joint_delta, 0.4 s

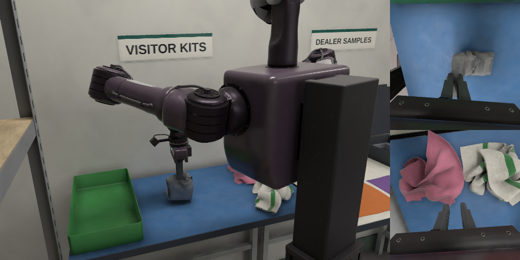R joints 110 55 -121 119 -72 3 78, 408 -240 131, 0 0 -100, -95 30 0, 22. L joints 102 26 -112 107 -72 5 57, 430 84 123, -1 1 -100, 92 -38 -1, 7. Torso joints 749. Base. Camera -468 620 628, 79 -54 -30, -57 -82 -3

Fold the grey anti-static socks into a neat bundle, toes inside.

R500500500500500499500500 L473308387191508707376499 B500500500
